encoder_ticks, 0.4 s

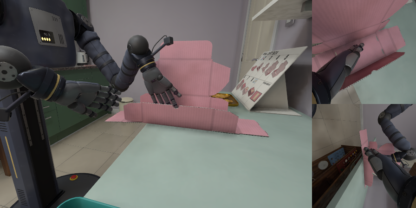R joints 29 74 -58 130 -112 21 110, 428 -171 852, 72 16 -67, -21 98 0, 29, tips 55 104 74, 27 143 97, 5 153 102, -18 145 98, -40 122 85. L joints 34 3 -40 102 9 -102 143, 561 -14 874, 46 -64 -62, -18 -75 64, 29, tips 55 -104 74, 27 -143 97, 4 -154 102, -18 -145 97, -40 -123 85. Torso joints 656. Base. Camera 633 -507 1011, -22 94 -27, 97 23 1
2374,2887,1384,3524,772,2288,3298,29,55,104,74,27,143,97,5,153,102,-18,145,98,-40,122,85,2439,2086,1589,3212,2155,884,3674,29,55,-104,74,27,-143,97,4,-154,102,-18,-145,97,-40,-123,85,656,0,0,2048

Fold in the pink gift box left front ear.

2376,2885,1383,3522,775,2290,3296,34,71,86,86,25,136,105,5,147,108,-17,143,100,-40,122,86,2412,2092,1602,3211,2170,939,3677,29,56,-104,74,26,-144,96,4,-154,102,-28,-133,108,-40,-123,85,655,0,0,2048
